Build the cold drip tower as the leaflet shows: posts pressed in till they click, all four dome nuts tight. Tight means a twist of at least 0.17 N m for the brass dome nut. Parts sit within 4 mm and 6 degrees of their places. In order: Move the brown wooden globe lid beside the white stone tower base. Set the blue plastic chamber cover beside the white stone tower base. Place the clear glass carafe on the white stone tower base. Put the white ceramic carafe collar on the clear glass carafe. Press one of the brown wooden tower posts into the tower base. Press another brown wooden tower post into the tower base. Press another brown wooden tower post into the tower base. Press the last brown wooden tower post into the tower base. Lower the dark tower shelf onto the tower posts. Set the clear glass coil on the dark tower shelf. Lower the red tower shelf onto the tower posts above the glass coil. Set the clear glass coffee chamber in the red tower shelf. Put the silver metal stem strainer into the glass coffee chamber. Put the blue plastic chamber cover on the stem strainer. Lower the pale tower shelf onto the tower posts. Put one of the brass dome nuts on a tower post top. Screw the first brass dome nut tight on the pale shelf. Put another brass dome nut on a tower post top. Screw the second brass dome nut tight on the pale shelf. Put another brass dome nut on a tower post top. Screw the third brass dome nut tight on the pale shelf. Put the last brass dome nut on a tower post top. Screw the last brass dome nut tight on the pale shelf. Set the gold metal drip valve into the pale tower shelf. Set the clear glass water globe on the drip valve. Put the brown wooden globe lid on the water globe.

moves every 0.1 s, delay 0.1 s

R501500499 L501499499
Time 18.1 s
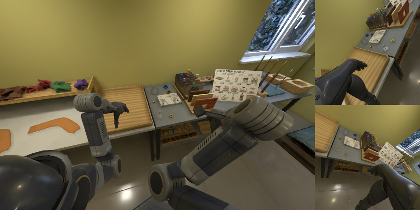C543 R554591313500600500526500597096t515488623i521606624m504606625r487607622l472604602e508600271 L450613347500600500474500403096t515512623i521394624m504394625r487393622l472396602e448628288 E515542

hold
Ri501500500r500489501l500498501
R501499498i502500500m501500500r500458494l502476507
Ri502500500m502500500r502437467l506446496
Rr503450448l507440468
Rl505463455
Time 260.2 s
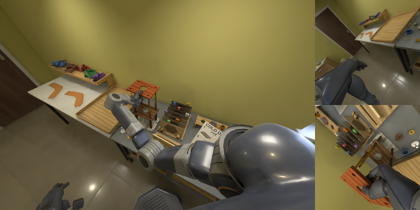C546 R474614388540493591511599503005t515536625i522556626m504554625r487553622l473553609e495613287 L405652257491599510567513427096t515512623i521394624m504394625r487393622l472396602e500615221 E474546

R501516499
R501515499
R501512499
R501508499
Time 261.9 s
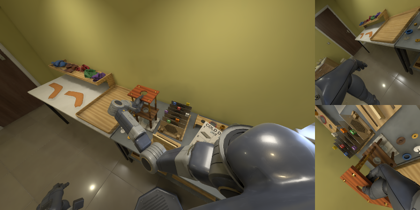C546 R474624388538492592513599503005t515536625i522556626m504554625r487553622l473553609e498616286 L405652257491599510567513427096t515512623i521394624m504394625r487393622l472396602e500615221 E474546

R501503499
R501503499
hold
hold
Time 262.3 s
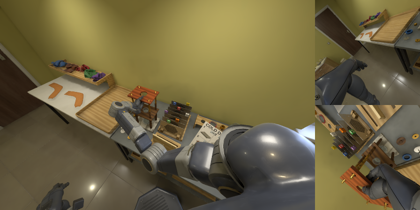C546 R474626388538492592513599503005t515536625i522556626m504554625r487553622l473553609e498616286 L405652257491599510567513427096t515512623i521394624m504394625r487393622l472396602e500615221 E474546

hold
R501508499
R501517499
R501520499
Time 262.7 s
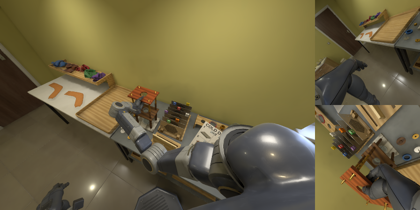C546 R474628388538492592513599503005t515536625i522556626m504554625r487553622l473553609e499617286 L405652257491599510567513427096t515512623i521394624m504394625r487393622l472396602e500615221 E474546

R501520499t500522491r501496498
R501520498
R500519498
R500519499
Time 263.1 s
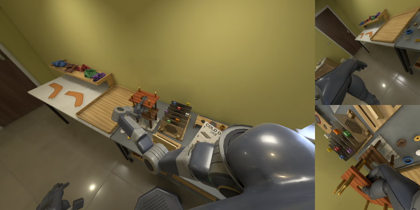C546 R474638387538492592513599503005t515536625i522556626m504554625r488552621l473553609e500618287 L405652257491599510567513427096t515512623i521394624m504394625r487393622l472396602e500615221 E474546

R501519499
R501518499
R501516499
R500512499
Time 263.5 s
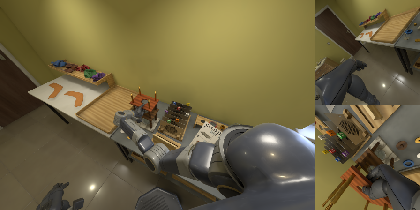C546 R474646388538492592513599503005t515536625i522556626m504554625r488552621l473553609e501618288 L405652257491599510567513427096t515512623i521394624m504394625r487393622l472396602e500615221 E474546

R500509499
R501506499
R501503499
R501501499
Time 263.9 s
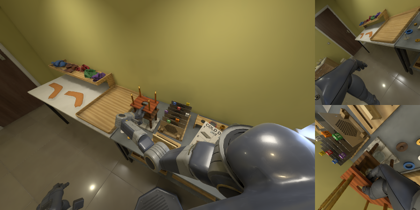C546 R474651388538492592513599503005t515536625i522556626m504554625r488552621l473553609e501618288 L405652257491599510567513427096t515512623i521394624m504394625r487393622l472396602e500615221 E474546

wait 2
Rt500512496i499495498m500496498r500499499
Rt500501500i500500501m500499500r500499500
Rt500499500i500502500m500502500r500502500l500502500
Rt500498500i500503500m500503500r500503500l500503500
Rt500497499i500504499m500504499r500504500l500505500
